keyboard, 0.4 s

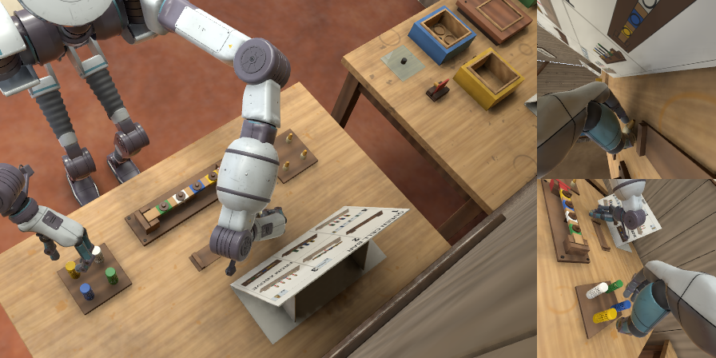R -307 1316 438, -1 95 -32, 97 -7 -23, 47, tips 21 24 153, 29 91 155, 6 92 154. L 178 1430 632, -9 71 70, -99 0 -13, 12, tips 22 -36 153, 23 -82 155, 8 -55 93. Base. Camera 1449, 12 88 46, 99 -14 0

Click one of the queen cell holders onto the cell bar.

L> f1 w1 x8 thumb 0 -3 0 index 0 2 0
